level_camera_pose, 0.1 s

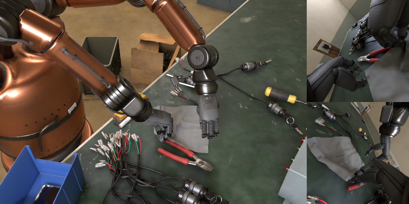R -11 703 603, 0 100 -1, 99 0 12, 0, tips 11 34 106, 15 44 106, 3 42 106, -11 38 102. L 115 696 604, 0 100 1, -13 -1 99, 20, tips 13 -23 104, 18 -56 105, 4 -56 105, -10 -56 102. Camera 755, -3 69 72, 100 5 0
R497676401500600499599500512000t500500500i500500500m500500500r500500500 L529674401500600501487499599020t500500500i500500500m500500500r500500500

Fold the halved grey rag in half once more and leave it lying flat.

R497676401500600500599500513001t503524491i501486494m501493496 L528667402500600501486499599020
